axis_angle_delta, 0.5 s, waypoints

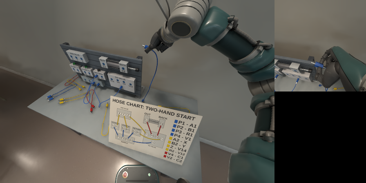R 547 -51 1193, 28 53 -80, 89 -46 0, 3, tips 18 34 106, 19 57 107, 7 45 63, -10 43 56, -22 42 51. Base. Head 0 48. Camera 132 -3 1378, 67 0 -74, 0 -100 0

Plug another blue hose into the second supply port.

position: 0.1 0.3 1.1; rotation: 0.18 0.01 -0.98 3.7; gripper: 0.0; thumb: 0.0 0.3 -0.2; index: 0.0 -0.3 -0.1; middle: 0.0 0.0 0.0; ring: 0.1 -0.1 0.0; little: 0.1 -0.1 0.1
base: 0.0 0.0 0.0
